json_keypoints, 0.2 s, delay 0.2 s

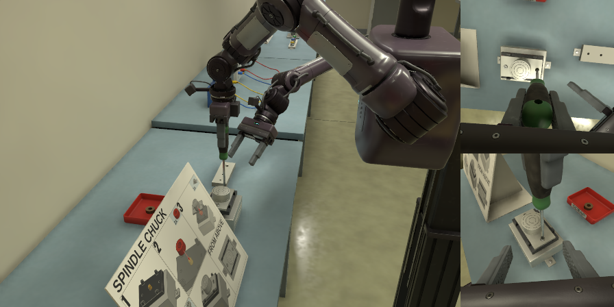R 443 -98 162, 37 70 -62, 88 -47 0, 70. L 487 -42 239, 0 0 -100, 1 -100 0, 31. Base. Camera 240 1005 741, 19 -87 -45, -98 -21 0
{"right": {"points": [399.0, -181.9, 236.0, 403.3, -77.2, 162.2, 482.9, -119.3, 162.1]}, "left": {"points": [487.0, -42.4, 358.9, 487.1, -68.0, 238.9, 486.6, -16.7, 239.0]}, "base": [0.0, 0.0, 0.000]}

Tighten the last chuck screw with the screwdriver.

{"right": {"points": [399.1, -182.3, 235.8, 403.4, -77.6, 162.1, 483.1, -119.7, 161.9]}, "left": {"points": [486.9, -43.1, 355.2, 482.3, -52.3, 235.3, 491.3, -34.4, 235.2]}}
